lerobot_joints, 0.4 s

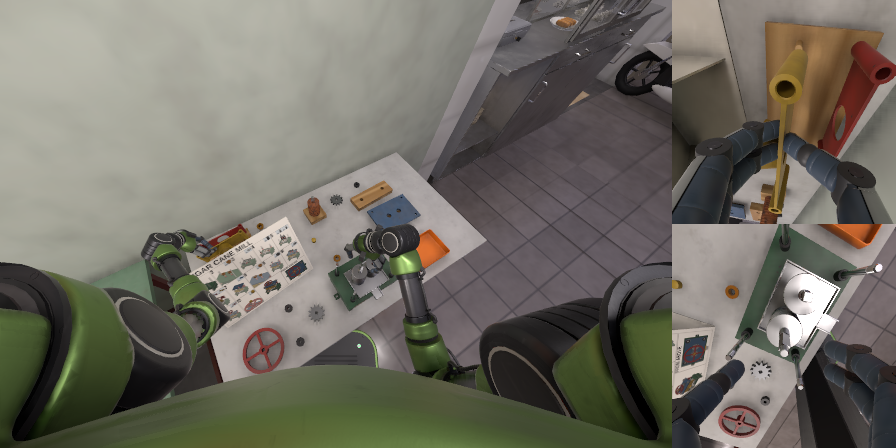R joints -13 -14 129 30 -87 138, 377 -90 291, -2 2 -100, -47 -88 0, 71, tips 0 -45 145, 12 44 147, -12 44 147. L joints 47 17 65 32 -55 162, 494 529 132, 13 -37 -92, 84 54 -10, 0, tips 0 6 144, 12 -8 146, -12 -9 146. Torso joints 775. Base. Head 0 60. Camera 100 2 1024, 50 0 -87, 0 -100 0
{"right_j1.pos": -13.5, "right_j2.pos": -13.7, "right_j3.pos": 128.8, "right_j4.pos": 30.0, "right_j5.pos": -87.1, "right_j6.pos": 137.9, "right_grip.pos": 57, "right_thumb_x.pos": 0.0, "right_thumb_y.pos": -44.7, "right_thumb_z.pos": 145.4, "right_index_x.pos": 11.5, "right_index_y.pos": 43.9, "right_index_z.pos": 146.5, "right_middle_x.pos": -11.5, "right_middle_y.pos": 43.7, "right_middle_z.pos": 146.6, "left_j1.pos": 47.5, "left_j2.pos": 16.7, "left_j3.pos": 65.5, "left_j4.pos": 32.1, "left_j5.pos": -54.7, "left_j6.pos": 161.9, "left_grip.pos": 0, "left_thumb_x.pos": 0.0, "left_thumb_y.pos": 6.1, "left_thumb_z.pos": 144.1, "left_index_x.pos": 11.5, "left_index_y.pos": -7.8, "left_index_z.pos": 146.3, "left_middle_x.pos": -11.5, "left_middle_y.pos": -8.7, "left_middle_z.pos": 146.4, "t1.pos": 774.5, "forward.pos": 0.0, "left.pos": 0.0, "turn_left.pos": 0.0, "pan.pos": -0.1, "tilt.pos": 59.9}

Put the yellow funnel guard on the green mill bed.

{"right_j1.pos": -13.5, "right_j2.pos": -13.7, "right_j3.pos": 128.9, "right_j4.pos": 30.0, "right_j5.pos": -87.1, "right_j6.pos": 137.9, "right_grip.pos": 58, "right_thumb_x.pos": 0.0, "right_thumb_y.pos": -45.0, "right_thumb_z.pos": 145.4, "right_index_x.pos": 11.5, "right_index_y.pos": 44.3, "right_index_z.pos": 146.5, "right_middle_x.pos": -11.5, "right_middle_y.pos": 44.7, "right_middle_z.pos": 146.6, "left_j1.pos": 47.6, "left_j2.pos": 16.4, "left_j3.pos": 67.6, "left_j4.pos": 31.7, "left_j5.pos": -56.5, "left_j6.pos": 163.0, "left_grip.pos": 0, "left_thumb_x.pos": 0.0, "left_thumb_y.pos": -22.0, "left_thumb_z.pos": 126.1, "left_index_x.pos": 11.5, "left_index_y.pos": 18.2, "left_index_z.pos": 131.3, "left_middle_x.pos": -11.5, "left_middle_y.pos": 17.3, "left_middle_z.pos": 131.3, "t1.pos": 774.6, "forward.pos": 0.0, "left.pos": 0.1, "turn_left.pos": 0.0, "pan.pos": 0.0, "tilt.pos": 59.9}
